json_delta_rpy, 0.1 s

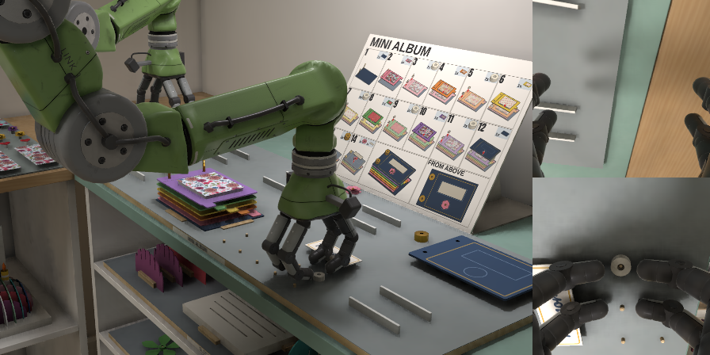R 384 -202 815, 0 0 -100, -100 1 0, 24, tips 18 -20 131, 18 20 130, -18 19 130, -18 -19 131. L 503 434 888, 0 0 -100, -12 99 0, 122, tips 18 69 147, 18 -69 147, -18 -69 147, -18 69 147. Base. Camera -225 -936 1277, 55 77 -32, 81 -58 1

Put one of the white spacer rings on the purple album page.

{"right": {"grip": 0.17, "thumb": {"thumb_x": 0.0, "thumb_y": 3.0, "thumb_z": 0.0}, "index": {"index_x": 0.0, "index_y": -2.5, "index_z": 0.0}, "middle": {"middle_x": 0.0, "middle_y": -2.5, "middle_z": 0.0}, "ring": {"ring_x": 0.0, "ring_y": 2.6, "ring_z": 0.0}}}
